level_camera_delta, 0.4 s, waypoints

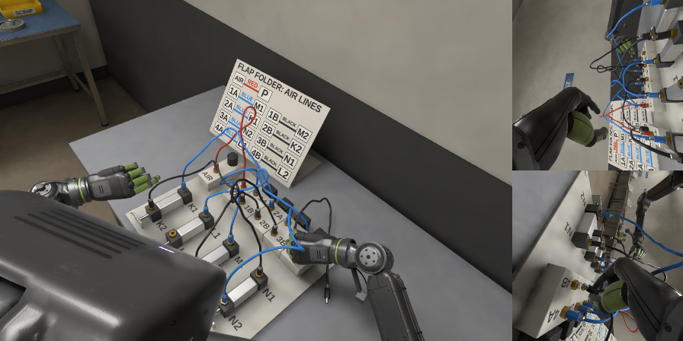R 141 729 464, -21 59 78, -96 0 -26, 2, tips 16 33 124, 16 57 125, 7 45 63, -10 43 56, -22 42 51. L -237 620 566, 56 35 75, -80 47 38, 17, tips 15 -24 125, 15 -70 125, 7 -44 74, -10 -40 66, -21 -39 59. Base. Camera 826, 4 71 70, 100 -6 0

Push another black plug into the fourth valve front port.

R500500500500500500498t500513495i503486495r500499500l501499501 L500500500500500500501t500500500i500500500r500500500l500500500 B500500500
